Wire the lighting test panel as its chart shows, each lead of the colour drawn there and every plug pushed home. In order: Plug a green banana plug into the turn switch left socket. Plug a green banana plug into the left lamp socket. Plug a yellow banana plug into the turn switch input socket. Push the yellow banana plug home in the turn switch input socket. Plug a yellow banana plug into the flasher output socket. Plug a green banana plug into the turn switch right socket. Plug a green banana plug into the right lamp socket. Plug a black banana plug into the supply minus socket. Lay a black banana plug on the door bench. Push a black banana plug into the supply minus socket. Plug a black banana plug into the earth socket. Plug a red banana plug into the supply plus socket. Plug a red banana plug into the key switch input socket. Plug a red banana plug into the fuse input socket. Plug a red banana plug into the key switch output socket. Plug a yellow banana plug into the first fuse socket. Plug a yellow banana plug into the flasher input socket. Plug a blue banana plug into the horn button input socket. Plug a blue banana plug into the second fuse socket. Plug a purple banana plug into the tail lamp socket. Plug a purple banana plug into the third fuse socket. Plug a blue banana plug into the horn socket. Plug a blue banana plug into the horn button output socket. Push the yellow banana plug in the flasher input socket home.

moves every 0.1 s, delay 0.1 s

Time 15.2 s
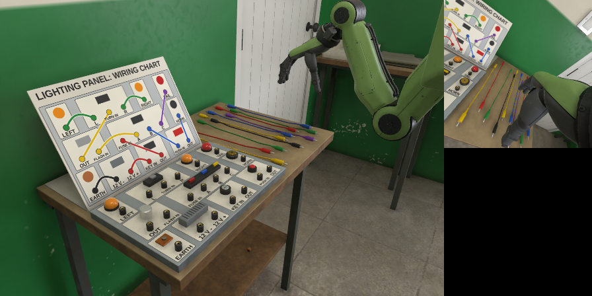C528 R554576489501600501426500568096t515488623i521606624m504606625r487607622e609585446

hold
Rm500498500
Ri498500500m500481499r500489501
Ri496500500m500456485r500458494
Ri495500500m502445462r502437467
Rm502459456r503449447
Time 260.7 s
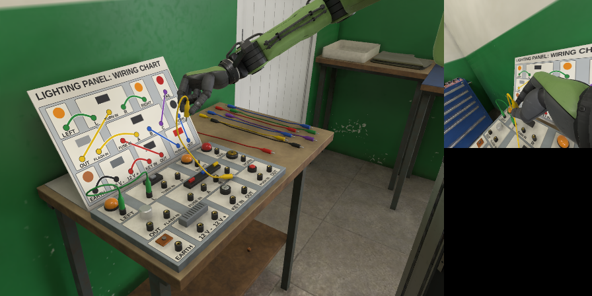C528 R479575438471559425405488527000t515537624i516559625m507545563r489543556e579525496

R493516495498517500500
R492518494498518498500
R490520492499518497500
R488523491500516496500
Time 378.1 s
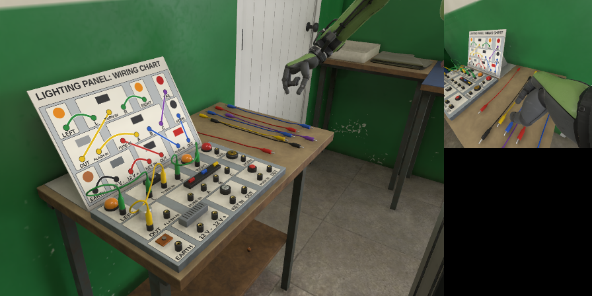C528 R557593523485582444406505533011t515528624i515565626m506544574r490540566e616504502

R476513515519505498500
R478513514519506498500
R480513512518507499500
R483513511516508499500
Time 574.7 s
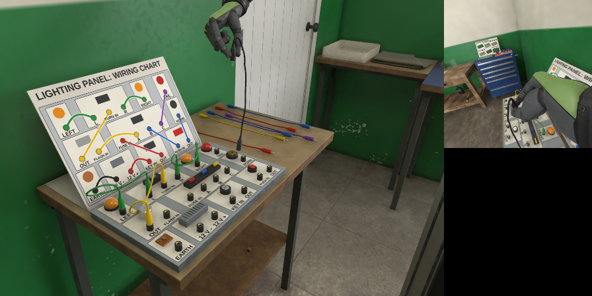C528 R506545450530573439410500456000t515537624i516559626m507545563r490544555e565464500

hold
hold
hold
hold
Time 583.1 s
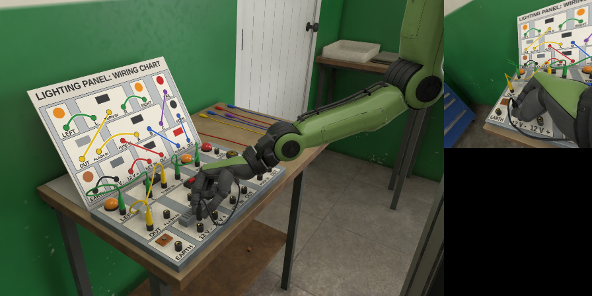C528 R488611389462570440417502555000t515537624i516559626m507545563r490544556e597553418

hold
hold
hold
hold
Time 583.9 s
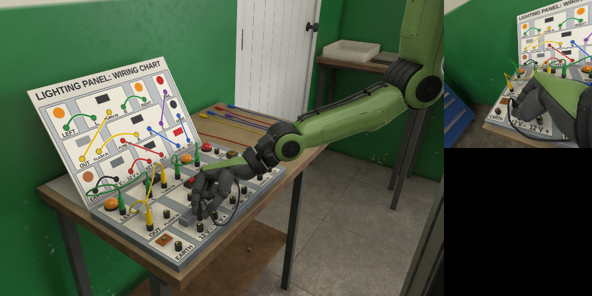C528 R489611389462571440417502555000t515537624i516559626m507545563r490544556e597553418

R500504500
R500504500
R500504500
hold
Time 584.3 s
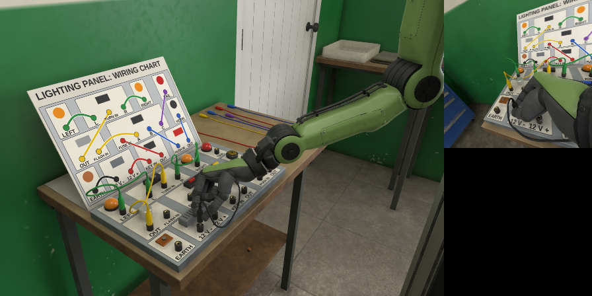C528 R489613389462571440417502555000t515537624i516559626m507545563r490544556e597553418

Rt502516494i503483494
Rt503519493i504481492
Rt503522492i504478491
Rt503524490i504476489
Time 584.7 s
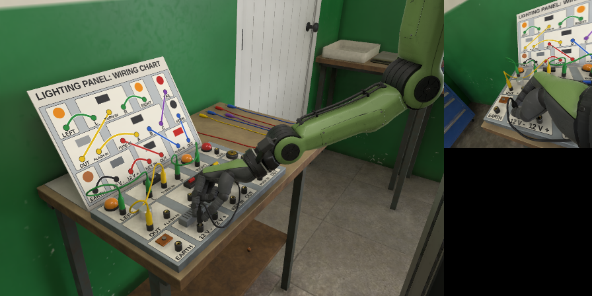C528 R489613389462571440417502555000t516537624i518558626m507545563r490544556e597553418

R500501499t502527488i502473487
Rt503528487i503472486
R500502500i505473487
R500503500
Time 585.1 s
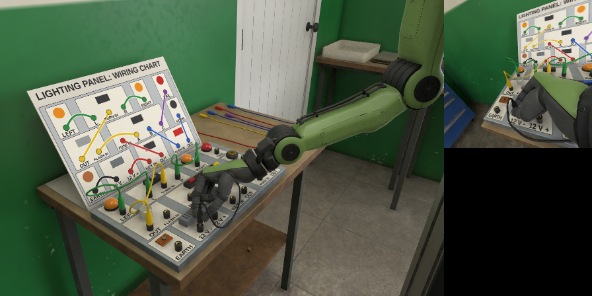C528 R489613389462571440417502555000t515537624i517558626m507545563r490544556e597553418

R500504501
R500505501
R500506501
R500507500
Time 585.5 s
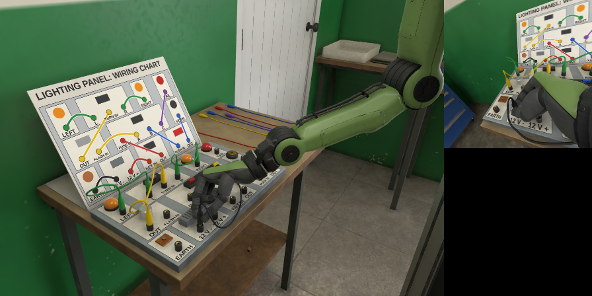C528 R489614389462571440417502556000t516538624i517558626m507545563r490544556e596553418

R500507500
R500508500
R500509500
R500509500
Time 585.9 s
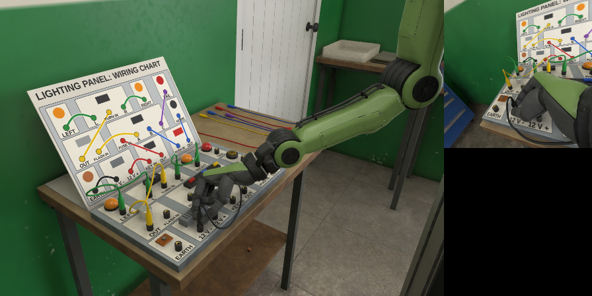C528 R489615389462570440417502556000t517538624i517559626m507545563r490544556e596553418

R501508500
R501509500
hold
hold
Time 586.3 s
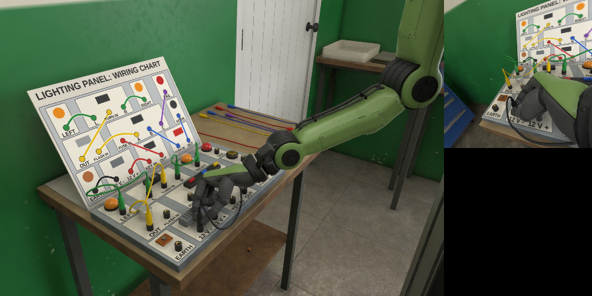C528 R489616389461570440417501556000t517538624i517558626m507545563r490544556e595553418

R501507500
R501506500
R501505500
R501503500
R501502500
R501501500
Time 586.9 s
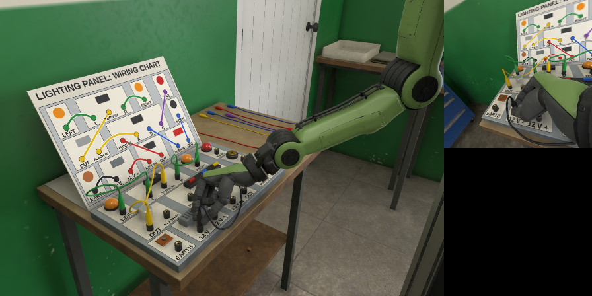C528 R489616389462570440417502556000t517538624i517559626m507545563r490544556e596553418

R501500500
hold
R500500500
hold
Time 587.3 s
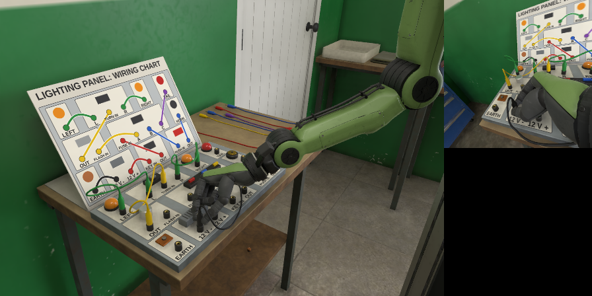C528 R489615389462571440417502556000t516538624i517559626m507545563r490544556e596553418

hold
Rt501514495i501485495
Rt501500500i500499500
Rt500499500i500501500
Rt500498500i501502500
Rt500497499i500503499
Rt500493499i500506499m500500502r500499502
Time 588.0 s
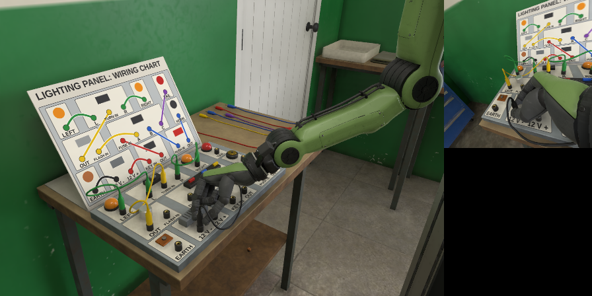C528 R489616390462571440417502556003t516535624i517561626m507545563r490544556e596553418

Rt500493500i499506499m500499507r500499505
Rt499495501i498502500m500498507r500499505
Rm500499508r500499505
Rr500499504
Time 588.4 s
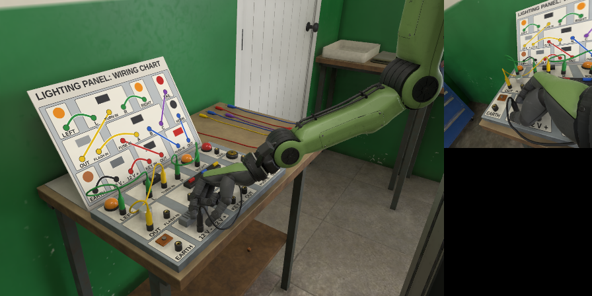C528 R489616390462571440417502556012t515528624i515567625m507543569r490542561e596553418

Ri500499500m500500502r500498504
Rm499500502
Rr500499502
R501498500
R502496502500500501500
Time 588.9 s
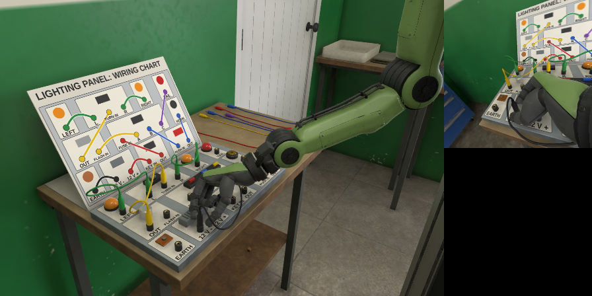C528 R489616389462571440417502556011t515528625i515566625m506543574r490540565e596553418

R504492505500500504500
R506486508500500506500
R508478512501500507500
R511472515501500507500
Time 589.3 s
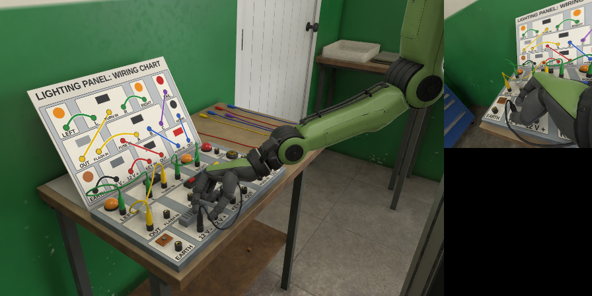C528 R490612391459569441417498556011t515528625i515566625m506543574r490540566e599553420

R515470519502500505500
R519470524504499501500
R523472529506499496500
R526476532508498493500
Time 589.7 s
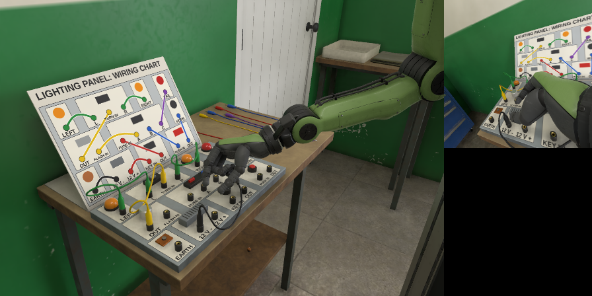C528 R496599400455569443417491555011t515528625i515566625m506543574r490540566e610551428

R529481534510497491500
R531486535512497489500
R532489534513497488500
R532491533513497488500
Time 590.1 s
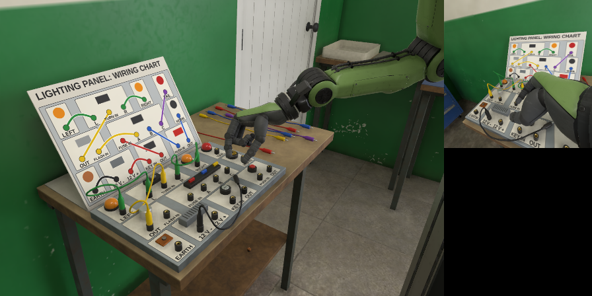C528 R509591414467581452414495550011t515528625i515566625m506543574r490540566e620545446

R530493532514497488500
R528494531514497488500
R528494530514498487500
R528493529514498487500
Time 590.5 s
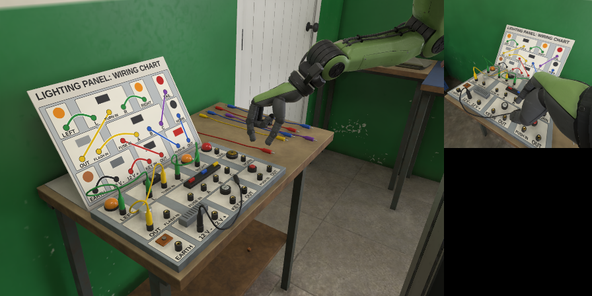C528 R523589429485594468411501546011t515528625i515566625m506543574r490540566e623535464

R528493529514499488500
R528494530514499488500
R528494530515500487500
R528494530515501487500
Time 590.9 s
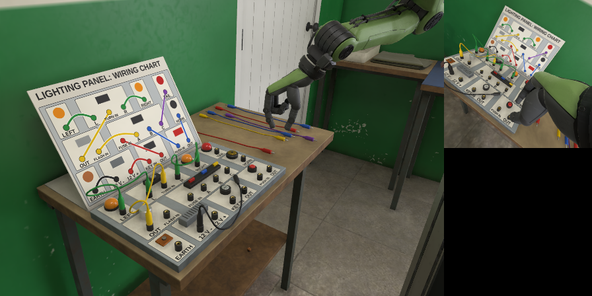C528 R536587442503599488411508545011t515528625i515566625m506543574r490540566e622524478

R528493529514501488500
R527493528514501488500
R527493529515502488500
R529492529515503488500
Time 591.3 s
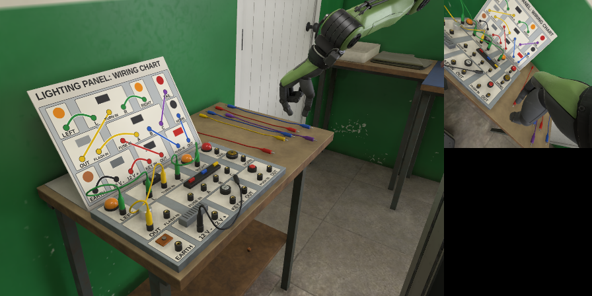C528 R549584456521597509414514549011t515528625i515566625m506543574r490540566e619514487

R530492530515504488500
R529492532515504489500
R528491532515504489500
R528490531515504489500
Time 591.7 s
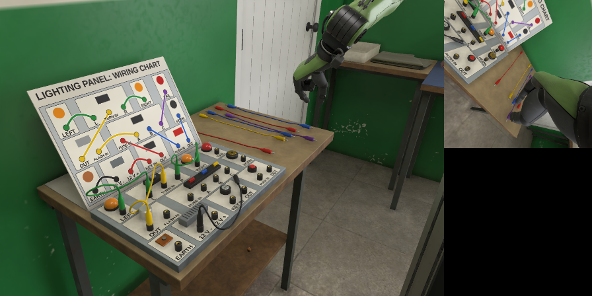C528 R562581470538588527419517556011t515528625i515566625m506543574r490540566e617505493

R528489530515505490500
R528489530515505490500
R527489529515505490500
R525489527514505491500
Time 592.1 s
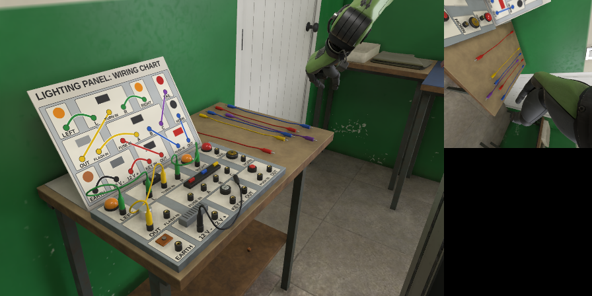C528 R575576484552574542426515565011t515528625i515566625m506543574r490540566e615498497

R521490523512505493500
R517491518510504494500
R513493513507502496500
R509495508505501497500
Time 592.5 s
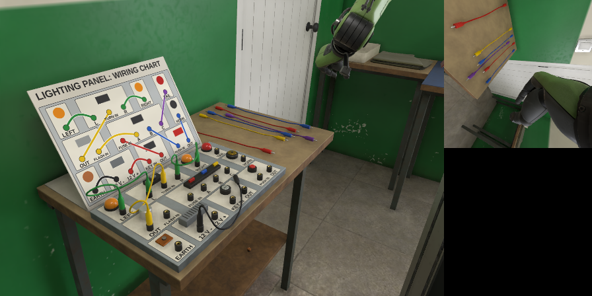C528 R585572495563559550432511573011t515528625i515566625m506543574r490540566e614495498

R505497505503501498500
hold
hold
hold
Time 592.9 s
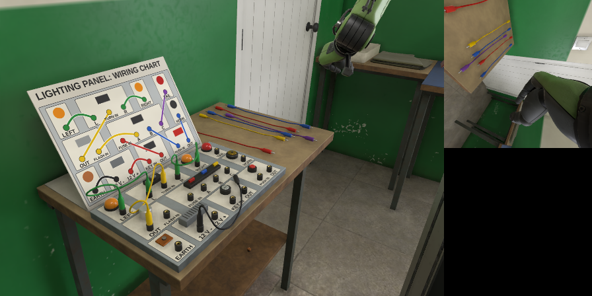C528 R588570497565555552433509574011t515528625i515566625m506543574r490540566e614493498

B500500503
B500500511
B500500523
B500500536
B500500547
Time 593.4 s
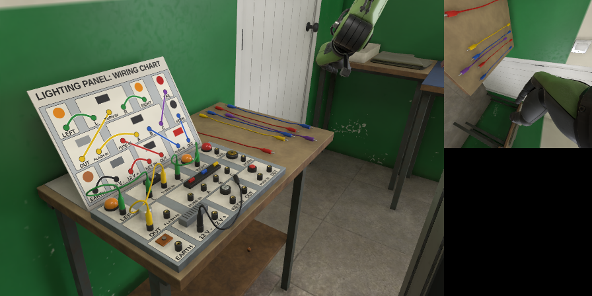C528 R584570496564555554431509572011t515528625i515566625m506543574r490540566e610493498

B500500557
R499500499 B500500565
B500500571
B500500575
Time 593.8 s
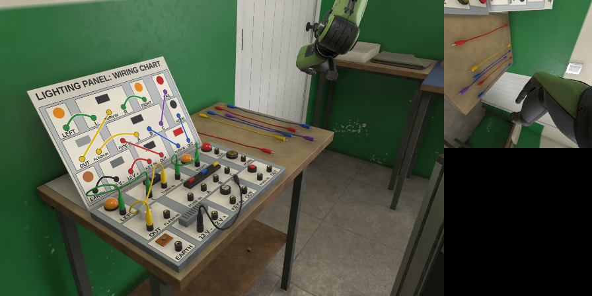C528 R566570489554555563420509560011t515528625i515566625m506543574r490540566e591493495

B500500578
B500500579
R500499499 B500500577
B500500573
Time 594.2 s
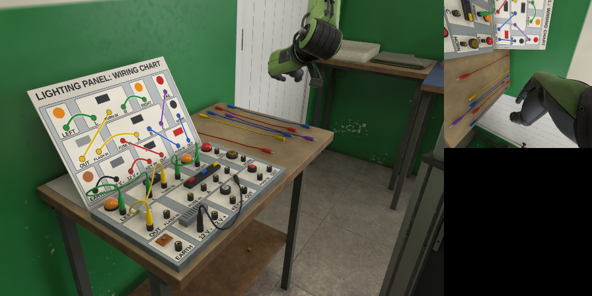C528 R542570474538555574409509540011t515528625i515566625m506543574r490540566e566494486

B500500568
B500500561
B500500552
R500500501 B500500541
